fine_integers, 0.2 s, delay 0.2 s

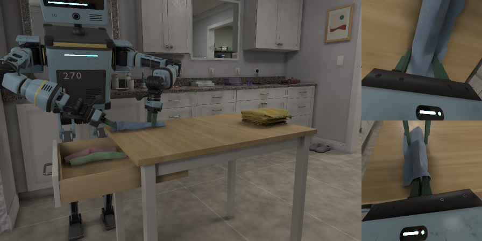R 487 96 784, 11 85 -51, 98 0 22, 4. L 492 268 776, -2 -13 -99, -100 0 2, 53. Base. Camera 1630 -150 1017, -87 45 -18, 46 89 -1
48733,9584,78353,-15478,-17534,-10990,424,49182,26783,77591,21452,-21503,1205,5346,0,0,0

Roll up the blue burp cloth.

48685,9602,78242,-15492,-17543,-10940,295,49176,26782,77597,21444,-21506,1221,4750,-1,16,0
